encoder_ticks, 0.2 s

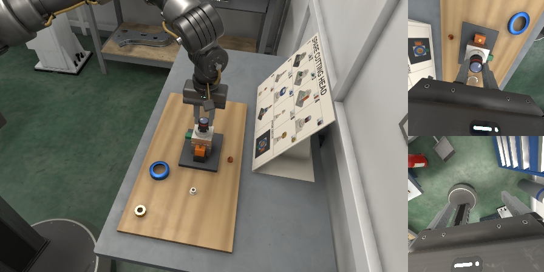R joints -33 138 46 113 -74 36 150, 453 -358 307, 0 0 -100, 0 -100 0, 110. L joints 116 42 -126 85 -73 20 -130, 569 415 153, 0 0 -100, -98 -19 0, 29. Torso joints 769. Camera 741 -115 719, -20 63 -75, 94 35 5
1677,3617,2567,3335,1204,2455,3753,110,3363,2527,611,3010,1215,2278,572,29,769

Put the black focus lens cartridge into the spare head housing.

1677,3617,2568,3336,1204,2455,3754,110,3352,2529,612,3010,1223,2271,574,21,769
